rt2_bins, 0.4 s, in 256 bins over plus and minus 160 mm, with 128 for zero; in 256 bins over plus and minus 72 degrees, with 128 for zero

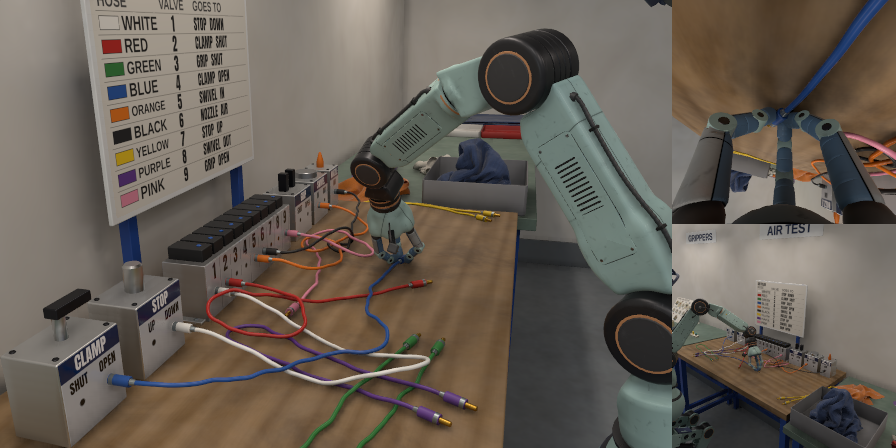R 394 -365 14, -10 -46 -88, 96 -26 3, 5, tips 0 -18 144, 4 5 145, -5 4 145. Base. Camera 175 803 461, 28 -91 -30, -96 -29 -1

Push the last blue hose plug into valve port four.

0 135 130 145 128 128 136 201 128 128 128 128 128 128 128 128 128 128 128 128
